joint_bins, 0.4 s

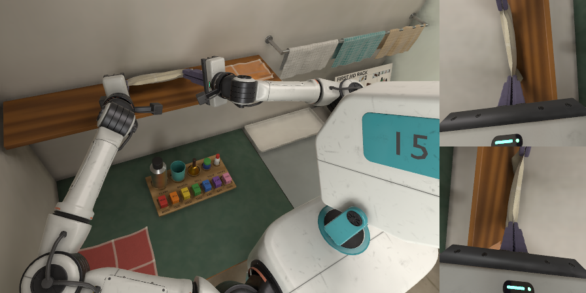R joints 110 8 -91 81 -132 67 -11, 676 60 1255, 90 17 -41, 42 -2 91, 2. L joints 107 58 -89 97 -111 46 -50, 683 259 1257, 88 -24 -41, -42 1 -91, 2. Torso joints 404. Base. Camera 39 354 1792, 50 -37 -79, -47 -88 12

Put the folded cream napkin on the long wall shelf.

127 132 126 143 127 134 139 2 126 137 127 143 124 131 136 0 128 128 128 128
